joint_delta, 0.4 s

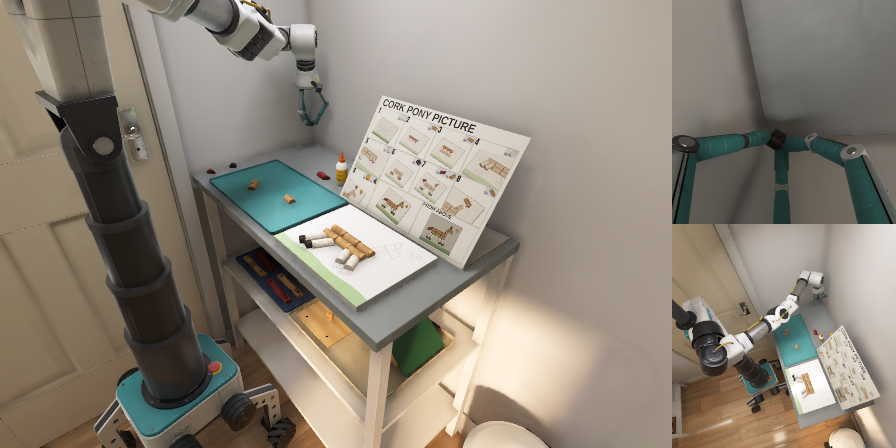R joints 64 -20 -57 27 44 -68 -94, 726 176 101, 19 19 -96, -71 70 0, 8, tips 0 -23 199, 3 2 199, -5 0 200. Torso joints 544. Base. Camera -180 -805 532, 61 57 -55, 68 -73 0

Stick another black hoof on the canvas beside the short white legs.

R469535510590471464528501t500503499i492495497m511497496
